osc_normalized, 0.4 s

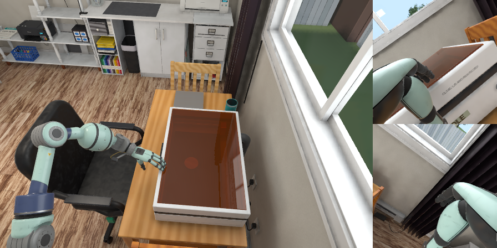R 454 10 625, 0 0 -100, 100 0 0, 96, tips 15 -12 123, 21 106 124, 4 106 125, -13 107 122. L 354 648 174, 42 -10 -90, -88 19 -43, 96, tips 15 12 123, 21 -105 124, 4 -105 126, -12 -107 122. Camera 540 50 1173, -3 68 -74, 100 7 3

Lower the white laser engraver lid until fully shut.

[0.000, 0.000, 0.000, 0.000, 0.000, 0.000, -1.00, 0.000, 0.000, 0.000, 0.000, 0.000, 0.000, 0.000, 0.000, 0.000, 0.000, 0.000, 0.000, -0.007, 0.002, -0.093, 0.011, 0.024, -0.004, -1.00, 0.000, 0.000, 0.000, 0.000, 0.000, 0.000, 0.001, -0.008, 0.000, 0.000, 0.000, 0.000]
